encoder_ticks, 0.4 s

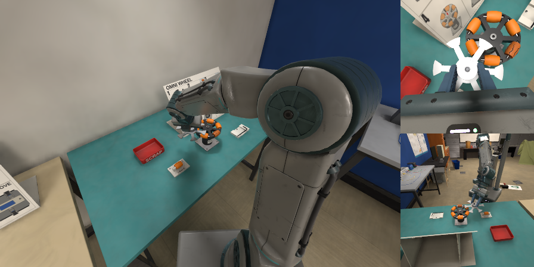R joints 9 10 42 116 -45 41 -107, 527 173 175, 52 -10 -85, -19 -98 0, 37. Torso joints 464. Base. Head -2 43. Camera 7 147 621, 73 -2 -68, -3 -100 0
2148,2163,2524,3364,1533,2511,833,37,464,0,0,2048,2026,2537

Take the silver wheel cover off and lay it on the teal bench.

2017,2161,2569,3372,1507,2602,1000,27,464,0,0,2048,2025,2537
